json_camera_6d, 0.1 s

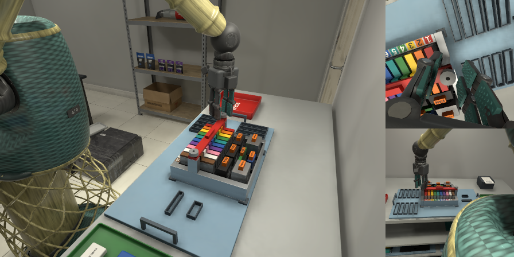R 95 -59 794, 1 86 51, 87 -26 42, 36. Base. Camera 1372, -1 -86 -51
{"arm": {"position": [0.095, -0.059, 0.794], "rotation": [-0.495, -0.443, 0.747, 0.869, -0.260, 0.422], "gripper": 0.036}, "base": [0.000, 0.000, 0.000]}

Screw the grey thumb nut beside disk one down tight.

{"arm": {"position": [0.095, -0.059, 0.793], "rotation": [-0.503, -0.441, 0.743, 0.864, -0.264, 0.428], "gripper": 0.036}, "base": [0.000, 0.000, 0.000]}
